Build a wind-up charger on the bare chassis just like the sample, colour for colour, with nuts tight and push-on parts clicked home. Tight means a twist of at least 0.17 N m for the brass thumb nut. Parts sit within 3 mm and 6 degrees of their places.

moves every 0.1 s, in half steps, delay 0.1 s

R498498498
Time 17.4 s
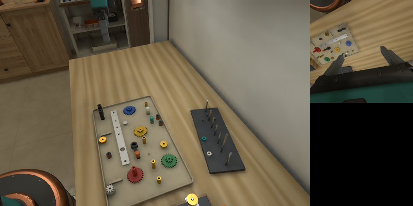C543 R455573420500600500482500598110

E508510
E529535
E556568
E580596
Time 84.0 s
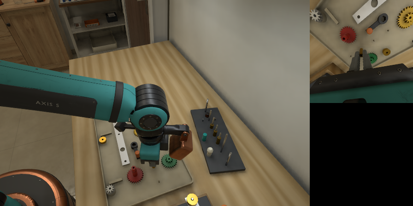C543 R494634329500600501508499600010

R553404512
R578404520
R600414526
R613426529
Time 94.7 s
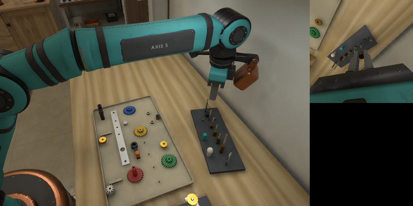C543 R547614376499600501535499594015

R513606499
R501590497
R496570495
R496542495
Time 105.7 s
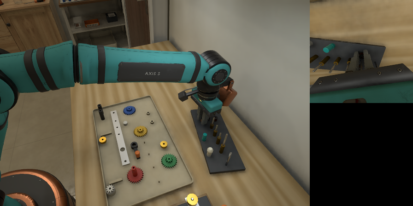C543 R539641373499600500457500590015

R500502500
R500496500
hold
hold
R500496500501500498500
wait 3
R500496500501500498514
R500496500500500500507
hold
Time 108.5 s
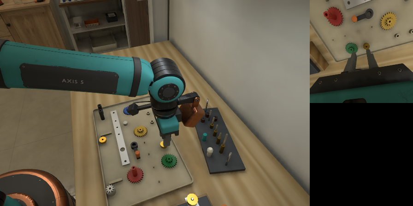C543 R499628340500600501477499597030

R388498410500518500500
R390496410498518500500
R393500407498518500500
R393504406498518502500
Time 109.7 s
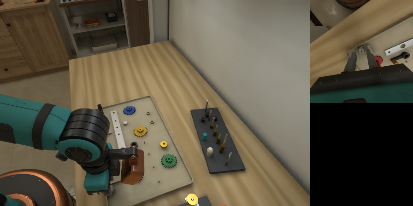C543 R463635310500600500495500600030

hold
R498506500
R496516502
R496522502
R496520502
R498516502
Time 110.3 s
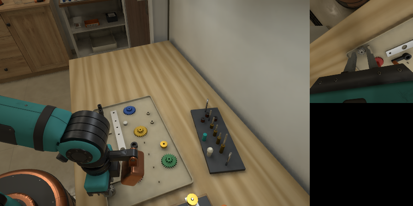C543 R463637310500600500495500600030

R500512500
hold
hold
hold
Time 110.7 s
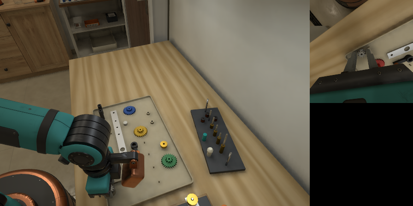C543 R463639310500600500495500600030

R498498502500500500470
hold
hold
R498498500
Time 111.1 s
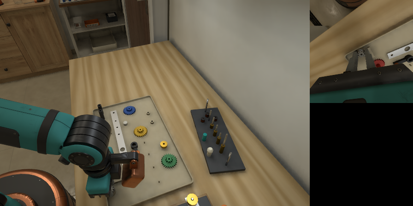C543 R463639310500600500495500600022

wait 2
R500484500
R504466504
R517440513
R535422526
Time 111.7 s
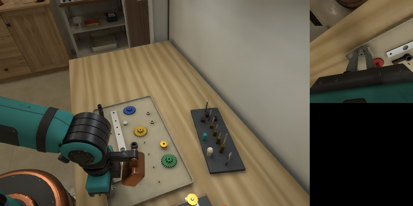C543 R464637310500600500495500600022

R558420543
R577426558
R591444572500498500500
R596456583
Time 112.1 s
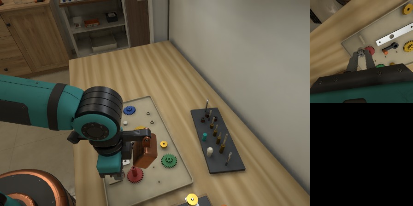C543 R473625317499600500495500600022

R602468587
R605476588502498500500
R607480588
R609484589
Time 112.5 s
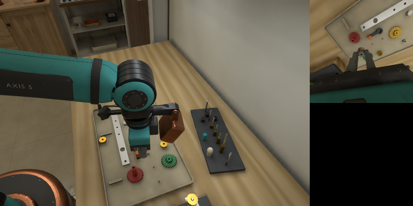C543 R489620331499600500494500600022

R611486587500498498500
R611490585
R611490585500498498500
R608488588
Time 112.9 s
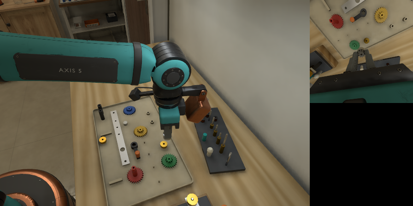C543 R507618344499600500493500600022

R610488590502498500500
R612488590
R614490589500498500500
R612494585500498498500
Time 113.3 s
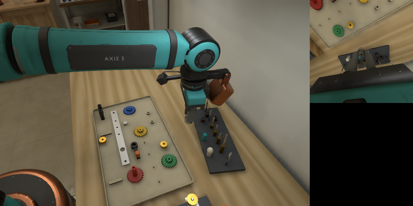C543 R528616360499600500492500600022

R602504580
R590514572
R568526554
R543532536502498500500
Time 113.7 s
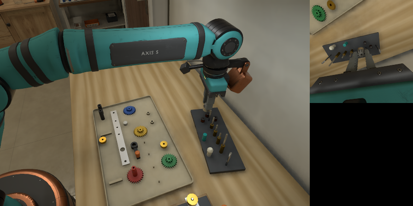C543 R543618372499600500491500600022

R521524518
R507512507
hold
hold
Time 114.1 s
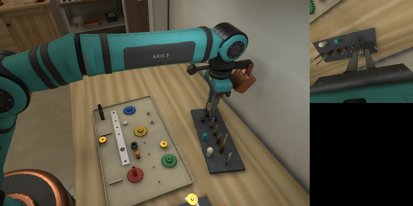C543 R546622375499600501490499600022

hold
hold
R498502498
R498506496
R498510496
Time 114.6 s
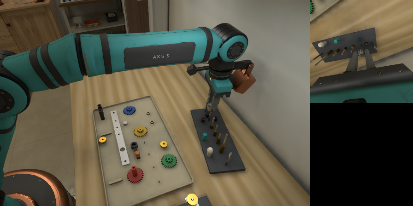C543 R546622375499600501490499600022

R498512498
hold
hold
hold
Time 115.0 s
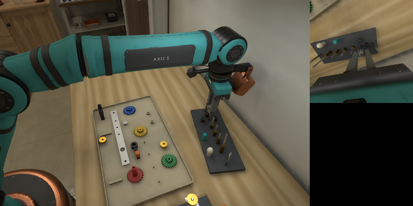C543 R546624374499600501490499600022

R498498498
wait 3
R498508500
R498522500
R498538500
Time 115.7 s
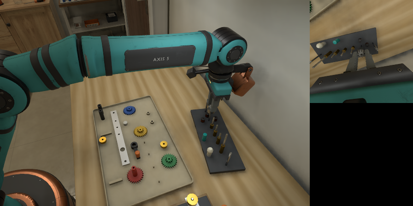C543 R546625374499600501490499600022

R500548500
R500548500
R500544500
R498534500
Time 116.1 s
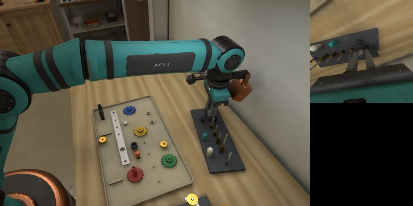C543 R546632374499600501490499600022

R498524500
R498514500
hold
hold
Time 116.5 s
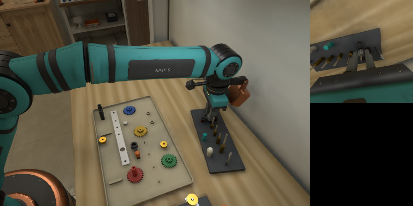C543 R546637375499600501490499600022

hold
R498498500500500500515
R498498500500500500507
hold
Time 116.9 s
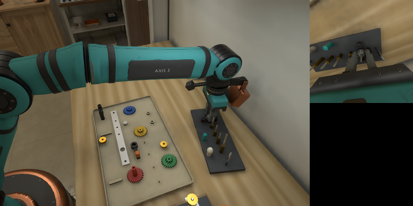C543 R546637375499600500490499600029

R498498498
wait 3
R498480498
R490464499
R462450494500496498500
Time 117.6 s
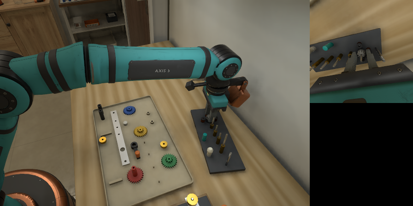C543 R546637375499600500490499600029

R429446491500490498504
R395454486500482500500
R375466482500478500500
R362484479500474500500
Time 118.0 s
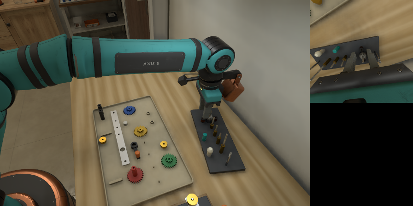C543 R535629373500600500484500599033

R356496475500472500500
R354502476500472500500
R355508478500472502500
R356512479499472502503
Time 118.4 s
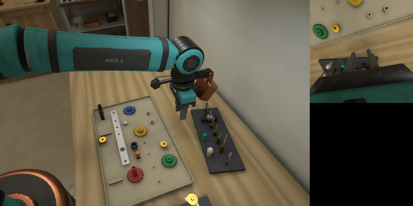C543 R515628370500600500472500596033

R357518479500472500500
R365524478500474500495
R380530481500478500500
R409536486499484502500
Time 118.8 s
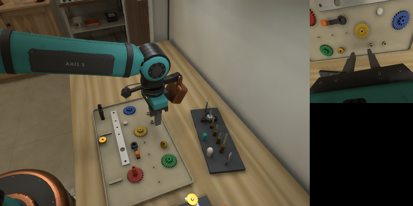C543 R490632366500600500456500590031

R442536491
R469526495
R486514497
hold
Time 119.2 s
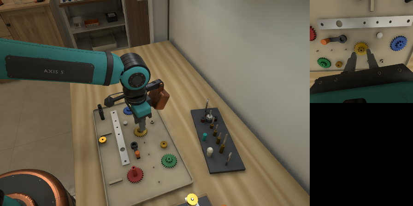C543 R481637365499600500451500587031

hold
hold
R501506498
R503516499
R503520499
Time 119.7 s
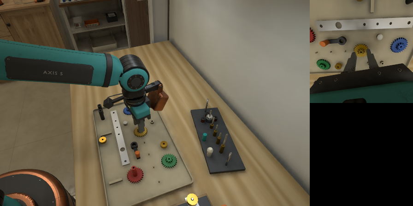C543 R481638365499600500451500587031

R502520501
R500514500
R500512500
hold
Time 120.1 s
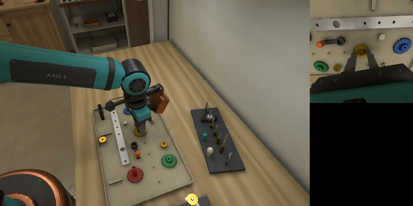C543 R481641365499600500451500587031

hold
hold
R499498497501500498469
hold
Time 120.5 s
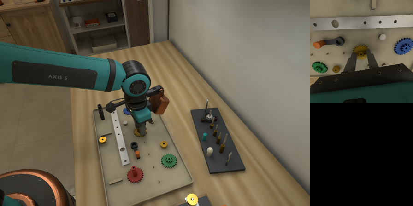C543 R482642365499600500451500587031

hold
R498498499
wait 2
R500480500
R506460501500498500500
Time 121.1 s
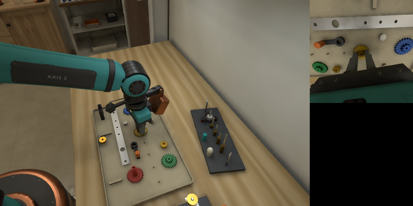C543 R482642365500600500451500587022

R524434502500490500500
R549418502500482500500
R581416503500474500500
R608424503500468500500
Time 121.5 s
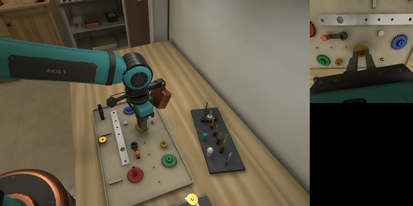C543 R486632365500600500446500584022

R628442499500466500500
R638456497500464500500
R644468494500464500500
R644476495500462500500
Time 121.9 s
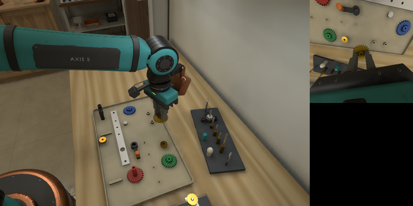C543 R503624366500600500433500574022

R647480496500462500500
R646484500500464500500
R642492503500466500500
R628504505500470500500
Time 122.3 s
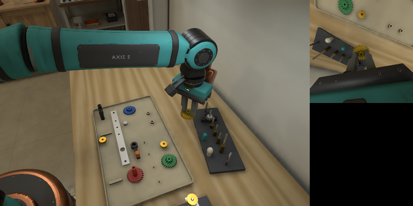C543 R527620365499600500419499559022

R597520505499478498500
R567530502
R534526499501494497500
hold
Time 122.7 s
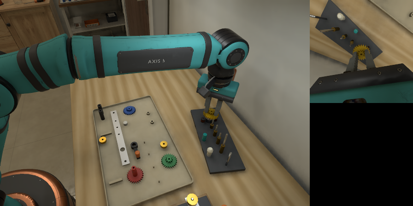C543 R545623366499600499412499548022

hold
hold
hold
R500500500
R502500499
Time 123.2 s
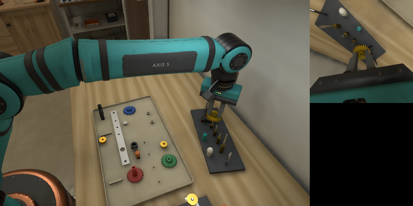C543 R546625366500600500412500547022

R502502499
R500502500
R500506500
R497510499
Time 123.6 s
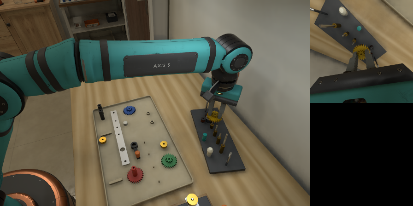C543 R547626366500600500412500547022

R499510498
hold
hold
hold
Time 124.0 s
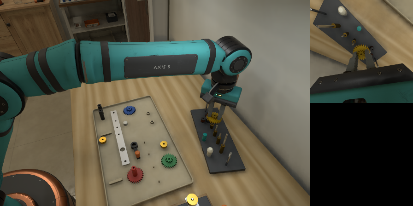C543 R547627366499600500412500547022

hold
R498508501
R498518501
R498528501
R497532499
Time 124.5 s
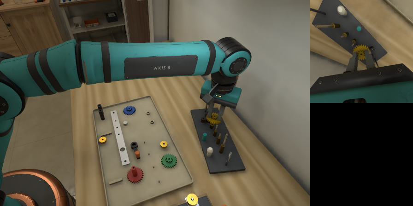C543 R547628366500600500412500547022

R500528500
R500522500
R500516500
R500514500
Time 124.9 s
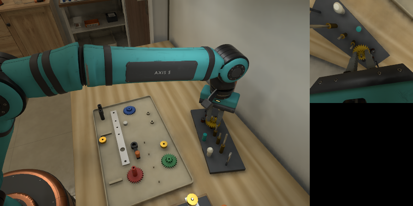C543 R547633366499600500412500547022

hold
hold
hold
hold
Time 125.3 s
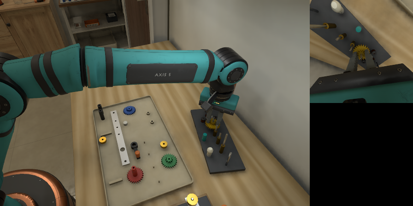C543 R547635366499600500412500547022

R500498500500500500515
R500498500500500500507
hold
hold
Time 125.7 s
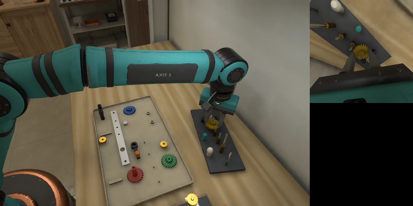C543 R547636366499600500412499547029

hold
hold
R499484498
R498466496
R492442493
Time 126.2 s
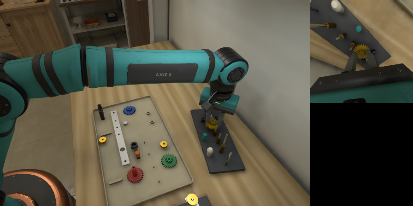C543 R547635366499600500412499547029

R481424485500498500500
R454430465500494500500
R430444444500492500505
R409470428500490500500
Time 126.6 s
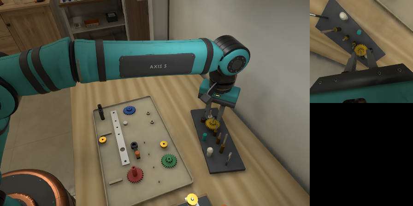C543 R544625363499600500411500545029

R398490421500490500500
R394504418500490500497
R393514417500490500500
R396524420500490500500
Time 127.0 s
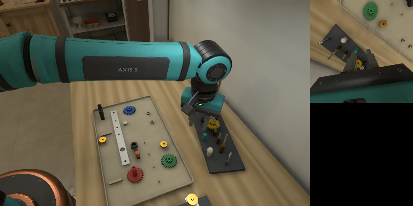C543 R528623351500600500408500540031

R399534422500490500500
R408544430500490500500
R422550439500490500500
R442550454
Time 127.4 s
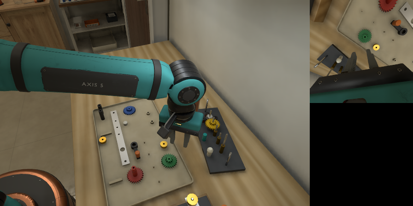C543 R513629339500600500406500535031

R462546471
R479530484
hold
hold
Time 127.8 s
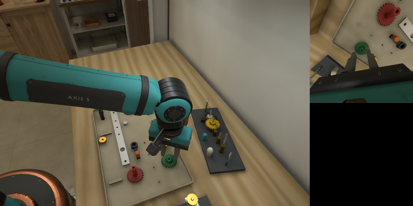C543 R507636334500600500406500533031

hold
hold
R498508501
R497518503
R499526503
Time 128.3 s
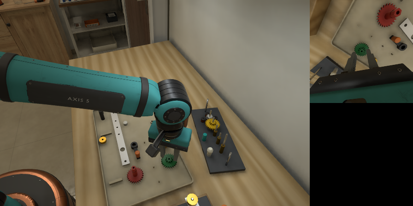C543 R506637334500600500406500533031

R498524501
R500520500
R497514499
hold
